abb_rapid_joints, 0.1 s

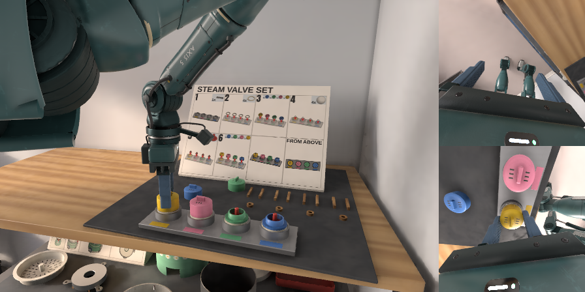R joints -26 121 -3 128 -84 48 -35, 317 -357 882, 0 1 -100, -97 23 0, 45. L joints 98 37 -79 111 -78 103 -105, 398 124 1057, 0 0 -100, 0 -100 0, 110. Torso joints 381. Base. Camera -245 -308 1141, 93 -27 -26, -28 -96 -1
T_ROB_R: MoveAbsJ [-26.3,120.8,-3.2,127.8,-84.3,47.9,-35.0], vmax, fine, tool0;
T_ROB_R: g_MoveTo 44.6;
T_ROB_L: MoveAbsJ [98.0,37.3,-78.8,110.8,-78.1,102.6,-104.5], vmax, fine, tool0;
T_ROB_L: g_MoveTo 110.0;
Set_torso [380.7];
Set_base [0.0,0.0,0.0];

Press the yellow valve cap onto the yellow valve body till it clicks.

T_ROB_R: MoveAbsJ [-26.9,120.8,-3.1,127.7,-84.7,47.7,-34.8], vmax, fine, tool0;
T_ROB_R: g_MoveTo 59.6;
Set_base [-0.1,0.0,0.0];
